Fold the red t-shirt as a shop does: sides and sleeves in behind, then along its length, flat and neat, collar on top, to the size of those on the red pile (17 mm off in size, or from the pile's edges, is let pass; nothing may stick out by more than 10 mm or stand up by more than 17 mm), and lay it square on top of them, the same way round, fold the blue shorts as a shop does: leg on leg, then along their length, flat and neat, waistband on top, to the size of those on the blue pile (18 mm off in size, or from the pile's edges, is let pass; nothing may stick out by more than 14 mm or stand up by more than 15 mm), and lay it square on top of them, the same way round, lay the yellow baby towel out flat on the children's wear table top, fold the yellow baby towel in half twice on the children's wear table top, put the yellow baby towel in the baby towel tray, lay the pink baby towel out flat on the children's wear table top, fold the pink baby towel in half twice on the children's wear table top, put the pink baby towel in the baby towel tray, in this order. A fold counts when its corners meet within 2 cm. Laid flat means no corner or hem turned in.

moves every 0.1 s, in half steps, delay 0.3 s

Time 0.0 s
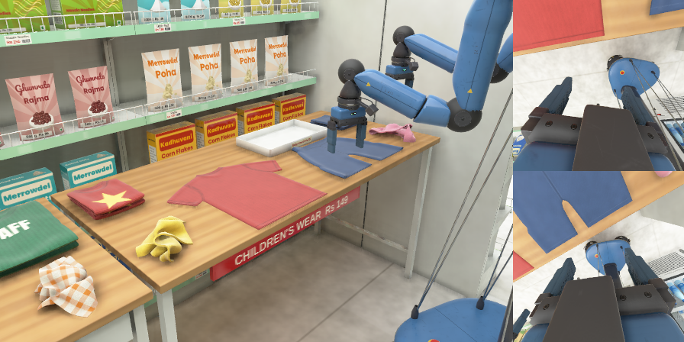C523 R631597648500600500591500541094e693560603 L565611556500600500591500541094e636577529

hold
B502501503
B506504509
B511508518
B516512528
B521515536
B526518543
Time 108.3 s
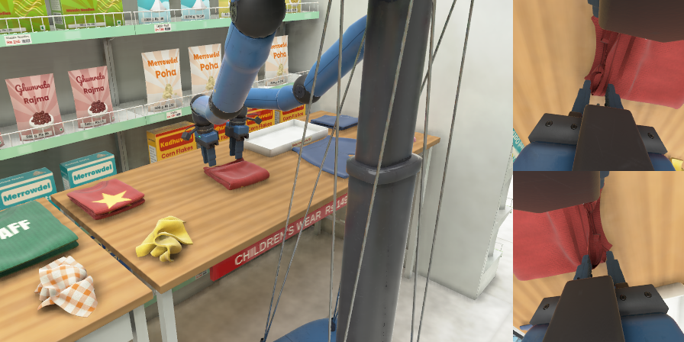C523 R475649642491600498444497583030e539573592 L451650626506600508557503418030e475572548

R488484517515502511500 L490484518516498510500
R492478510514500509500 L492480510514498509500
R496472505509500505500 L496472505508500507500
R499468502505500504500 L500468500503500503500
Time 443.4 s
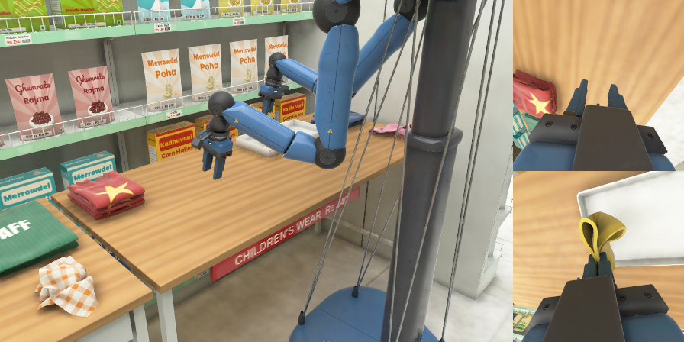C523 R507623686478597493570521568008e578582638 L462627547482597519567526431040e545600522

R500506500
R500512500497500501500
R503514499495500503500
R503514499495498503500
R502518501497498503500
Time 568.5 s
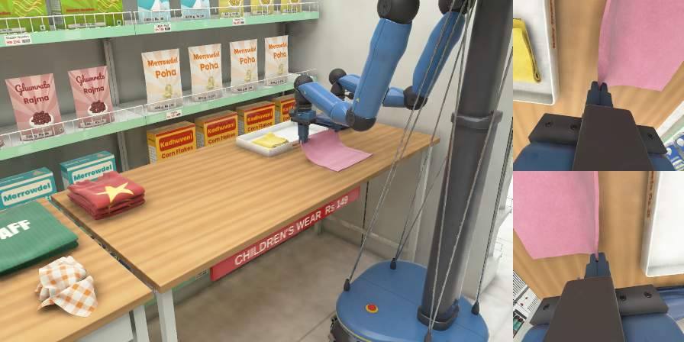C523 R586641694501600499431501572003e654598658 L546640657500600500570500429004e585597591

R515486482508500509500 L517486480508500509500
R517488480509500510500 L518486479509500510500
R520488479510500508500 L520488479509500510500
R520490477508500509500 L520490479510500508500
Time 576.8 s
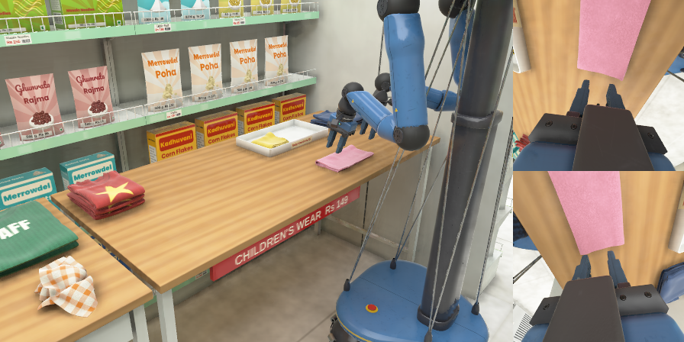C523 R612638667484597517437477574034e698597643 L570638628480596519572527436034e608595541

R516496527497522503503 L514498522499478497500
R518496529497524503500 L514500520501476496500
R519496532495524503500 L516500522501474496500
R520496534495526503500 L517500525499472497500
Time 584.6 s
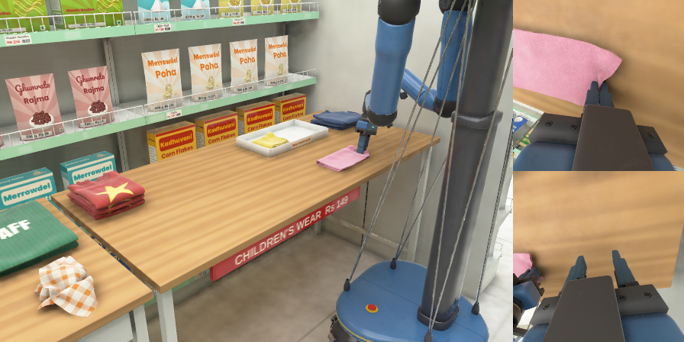C523 R638636714490599510572500570050e677600639 L607658667479596482569528567006e604595600

hold
L497502495501500498500
L497494495
L496488494503500497500
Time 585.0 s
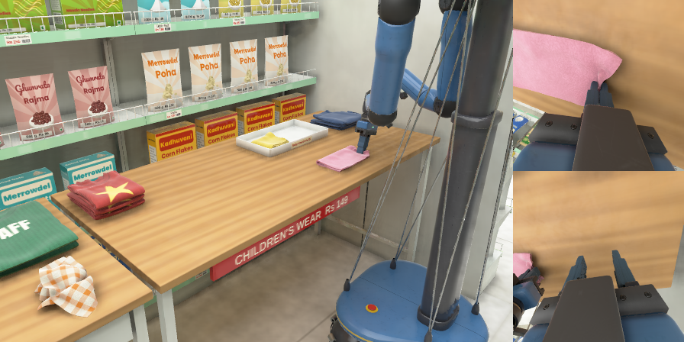C523 R638636714490599510572500570050e677600639 L607658667480596481569528567006e604595600

L495480496504500495500
L496476494504500495500
L497476497506500496500
L495478496506500494500
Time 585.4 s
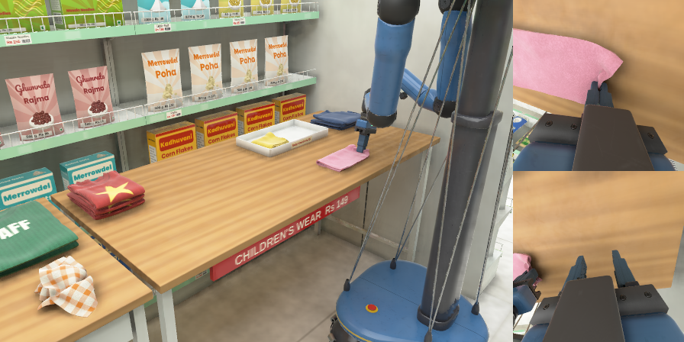C523 R638636714490599510572500570050e677600639 L606655666483597484570524568005e603596597

L494480494507500492500
L494482494507500492500
L494484494506500494500
L494486494506500496500
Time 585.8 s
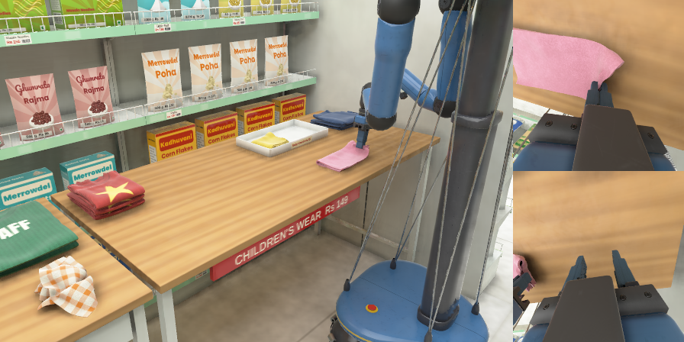C523 R638636715490599510572500570050e677600639 L605650665487598488570517569005e601597593

L496490494504500495500
L499494497
L500498500
hold
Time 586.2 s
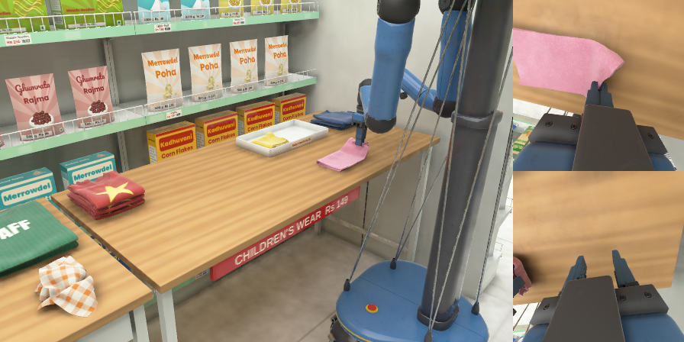C523 R638636714490599510572500570050e677600639 L603647664492599492571511569005e600598590

hold
L497494497503500497500
L494488494506500496500
L492486493506500496500
L492486491506500496500
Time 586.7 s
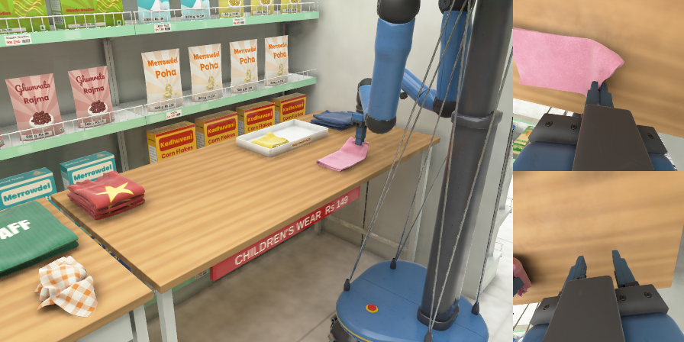C523 R638636715490599510572500570050e677600639 L603647664492599492571511569005e600598589

L491484490508500494500
L491482490508500494500
L489484488507500492500
L485484487509500492500
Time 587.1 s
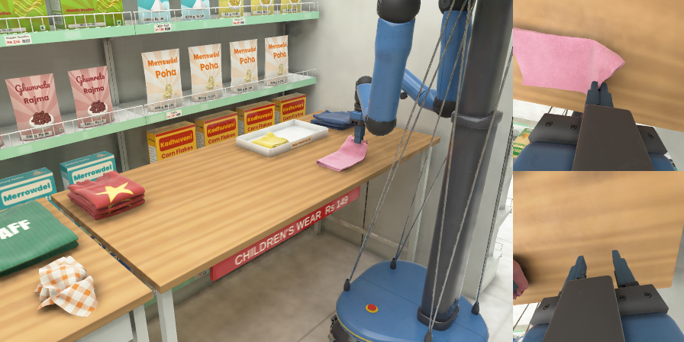C523 R638636714490599510572500570050e677600639 L601643662497600498571504570005e599599584

L484486486509500492500
L486488485509500492500
L483490482509500492500
L481490481511500491500
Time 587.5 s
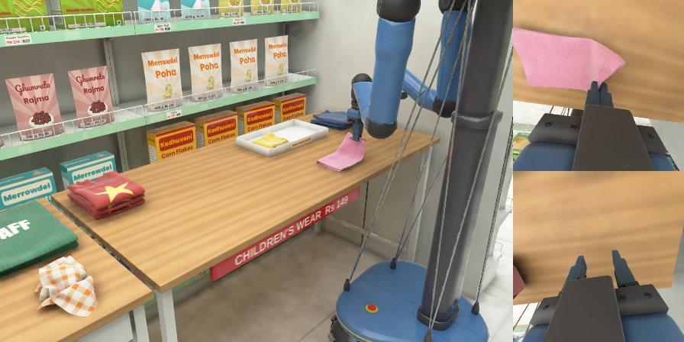C523 R638636715490599510572500570050e677600639 L599640659501600504571496570005e598600579

L479490480511500491500
L480492478511500491500
L480494478511500491500
L480494478511500491500
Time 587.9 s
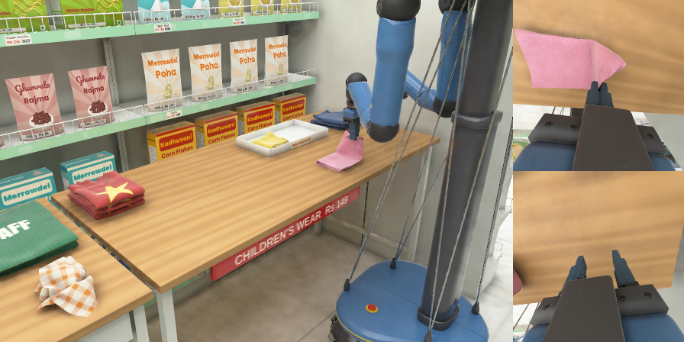C523 R638636714490599510572500570050e677600639 L594637655509599512571485569005e598600571

L478498478510500489500
L478502478510500489500
L480506478510500489500
L480508478510500489500
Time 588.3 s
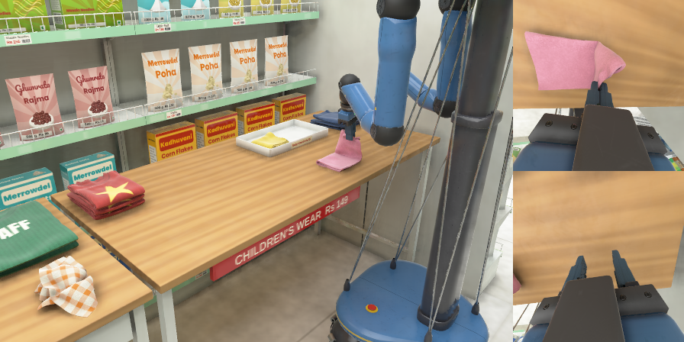C523 R638636714490599510572500570050e677600639 L590636650515597520570475568005e600600563

L480508478510500491500
L481510481508500490500
L482510484508500490500
L482512484508500490500
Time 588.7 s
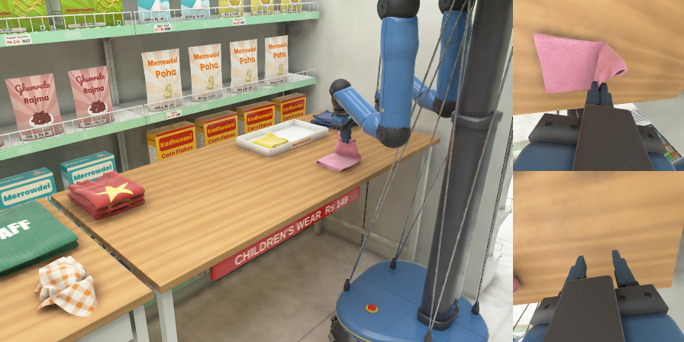C523 R638636714490599510572500570050e677600639 L585638645524593527567464565005e604599558

L484512484507500492500
L488514485507500492500
L490516486506500494500
L489516488504502493500
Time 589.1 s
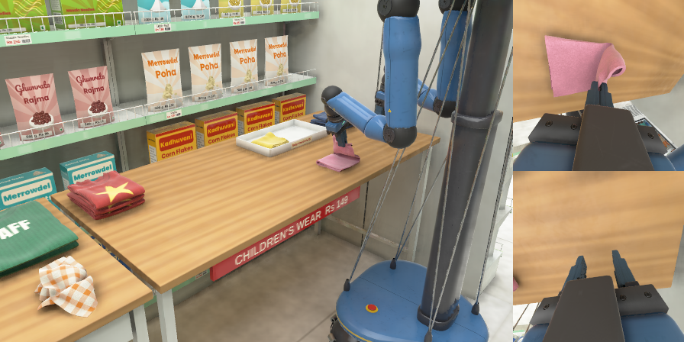C523 R638636714490599510572500570050e677600639 L581641641531589533564455562005e607599557

L491516490504502493500
L491516490504500495500
L492516491504500495500
L494514492
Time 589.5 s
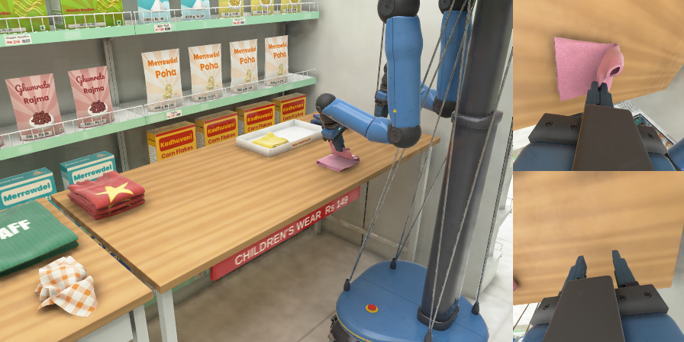C523 R638636714490599510572500570050e677600639 L578644639536586536562449560005e609599557

L497506497503500499500
hold
L500500500
hold
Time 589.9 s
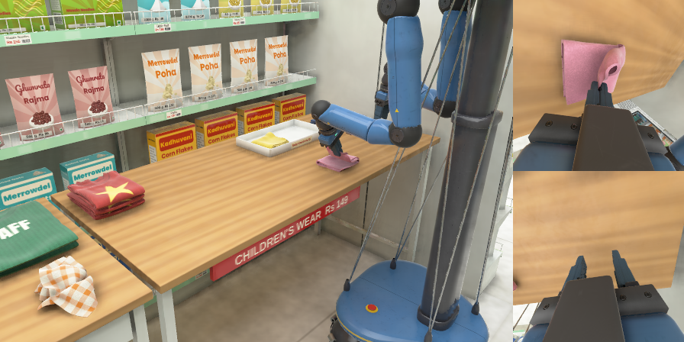C523 R638636714490599510572500570050e677600639 L577647637538584538560446559005e610599557

hold
L499502497501500496500
L499502497504500495500
L497504497504500495500
L496506494504500495500
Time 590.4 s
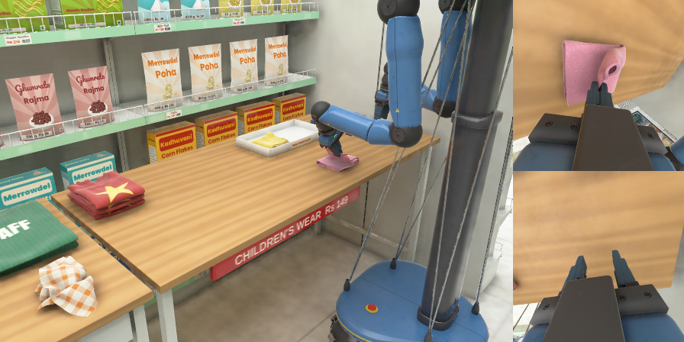C523 R638636714490599510572500570050e677600639 L577647637539584538560445558005e610599558

L496506494506500496500
L496504494506500494500
L496506494506500494500
L494508494506500494500
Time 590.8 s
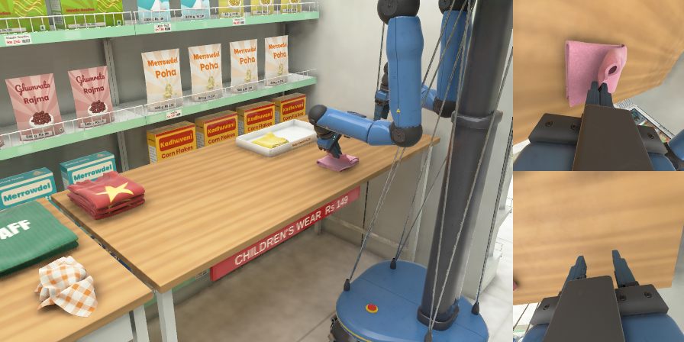C523 R638636714490599510572500570050e677600639 L576649636542581541558441556005e611599558

L494508494506500494500
L494508494506500494500
L496508494506500494500
L496508494506500494500
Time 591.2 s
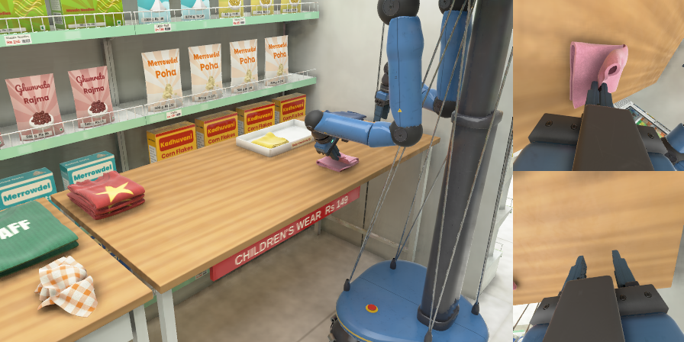C523 R638636714490599510572500570050e677600639 L574651634547576546554435553005e611599560

L496506494506500494500
L497506495504500495500
L497506497504500495500
L497504497
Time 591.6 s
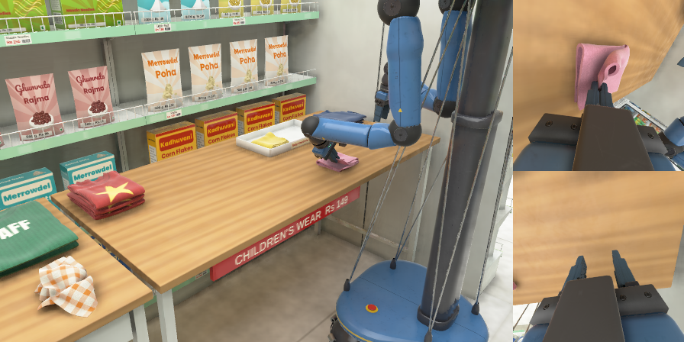C523 R638636714490599510572500570050e677600639 L573652633550572549551430550005e611599562

L499502497
hold
hold
hold
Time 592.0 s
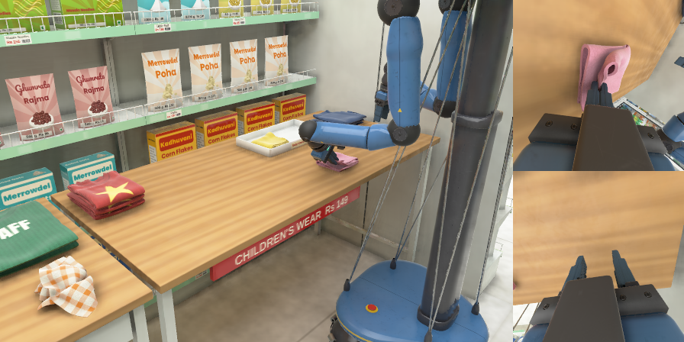C523 R638636714490599510572500570050e677600639 L573653633551570550550429549005e610599562

L502496501501500498515
L503494503501500498513
L503494503
L503496503
hold
L500498500
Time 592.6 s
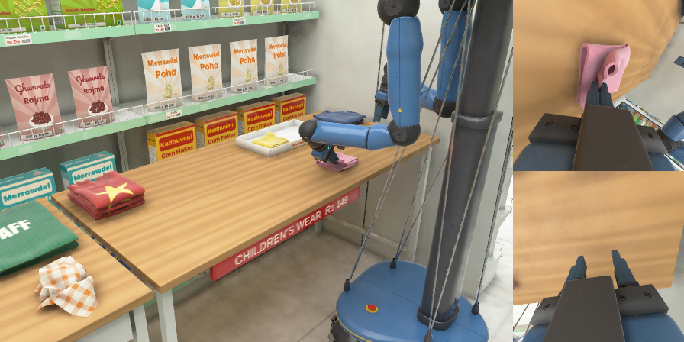C523 R638636714490599510572500570050e677600639 L574652633552570550550428549005e610599562

L494496494499500502500
L487494487499500504500
L484494484496500505500
L484492484494500504500
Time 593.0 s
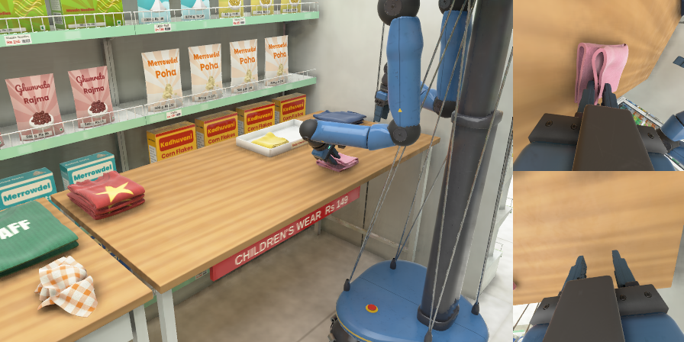C523 R638636714490599510572500570050e677600639 L574652633552570550550428549018e611599562

L485488487494500504500
L487488487494500506504
L491486490490500511500
L494484492486500516500
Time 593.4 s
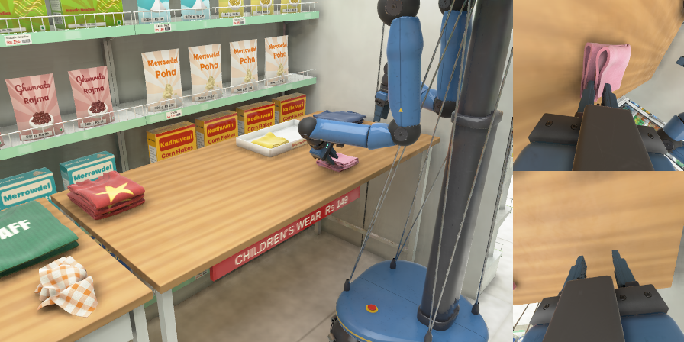C523 R638636714490599510572500570050e677600639 L570650629549574547552432552018e611599563

L498480493484500516500
L501480492482500515500
L502482494482500517500
L501486496483500520506
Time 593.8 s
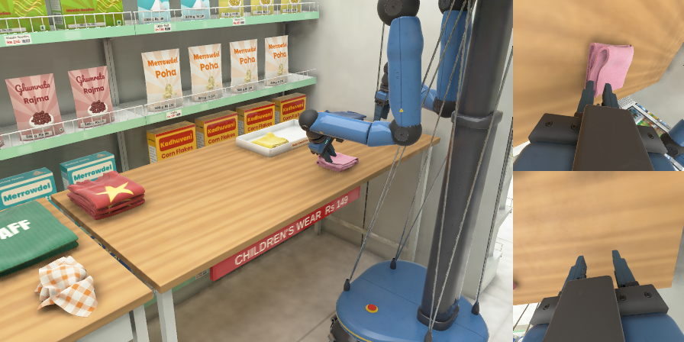C523 R638636714490599510572500570050e677600639 L568647627541581541558442557022e612599561

L503488497483500520500
L506490500481500519500
L508492501481500519500
L509494503481502519500
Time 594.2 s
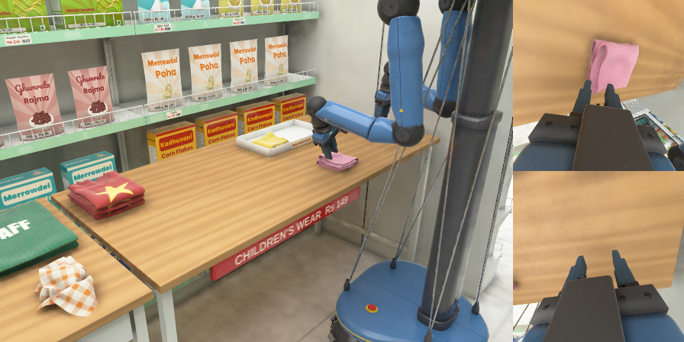C523 R638636714490599510572500570050e677600639 L568643626529591529565459564028e612598557

L511496504484500518500
L509496505487500515500
L509498503487500513500
L509498503489500509500
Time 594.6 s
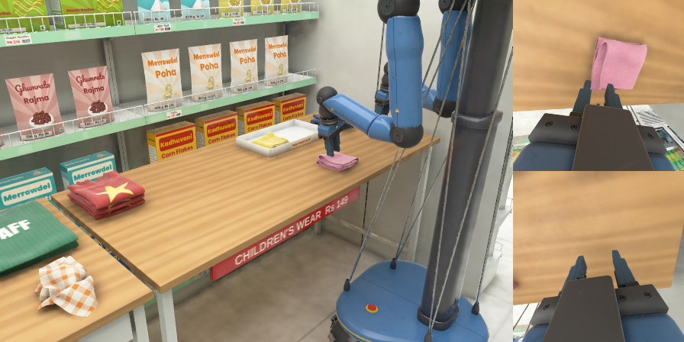C523 R638636714490599510572500570050e677600639 L570641627515598515570479568028e609598555

L505498504494500504500
hold
hold
hold
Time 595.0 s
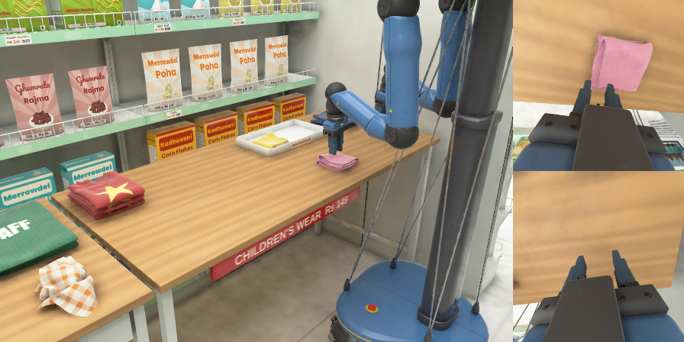C523 R638636714490599510572500570050e677600639 L572641628506600506571491570028e606599555

L503504499497500503500
L506506500494500506500
L508506503494500506500
L509508503493500508500
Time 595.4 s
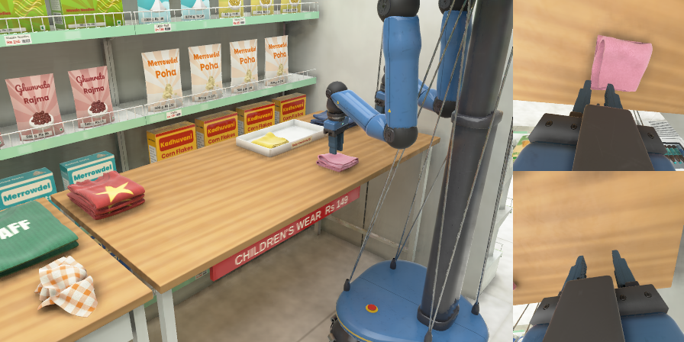C523 R638636714490599510572500570050e677600639 L573641628505600505571493570028e606599555

L509512503490500509500
L510512501490500511500
L508514501490500511500
L508516501488500511500
